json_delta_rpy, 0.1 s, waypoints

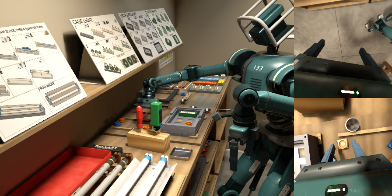R 586 -216 56, 22 46 -86, 92 -40 2, 52. L 406 517 183, -1 0 -100, -75 -66 0, 110. Base. Camera 854 1396 675, -16 -94 -29, -98 18 -2

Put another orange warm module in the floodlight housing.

{"right": {"position": {"x": -2.3, "y": 3.6, "z": -13.1}, "rotation": {"roll": -0.1, "pitch": 0.3, "yaw": 0.0}}, "left": {"position": {"x": 0.0, "y": -0.1, "z": 0.0}}, "base": {"forward": 0.0, "left": 0.1, "turn_left": 0.0}}
